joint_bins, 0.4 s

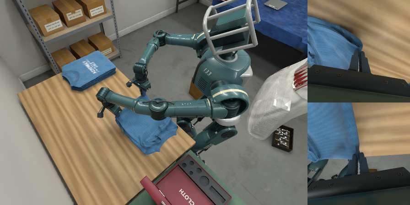R joints 80 26 -87 96 -95 87 23, 447 -62 910, -5 6 -100, 72 -69 -8, 7. L joints 86 3 -96 30 -78 90 -106, 598 93 905, -18 -7 -98, 73 -68 -8, 5. Torso joints 396. Base. Camera 389 738 1871, -1 -60 -80, -100 1 0

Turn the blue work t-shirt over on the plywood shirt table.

144 122 138 139 142 146 145 16 146 159 133 182 131 135 151 0 128 128 128 128
